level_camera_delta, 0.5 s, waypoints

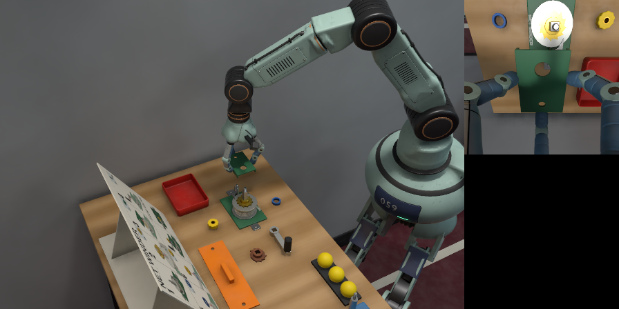R 15 980 1123, 0 100 0, -100 0 5, 63, tips 0 -39 146, 35 21 147, -33 19 146. Base. Camera 1118, 0 65 76, 100 0 0

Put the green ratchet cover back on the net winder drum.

R504516453499499499485t500506499i493494498m506498498 B500500500
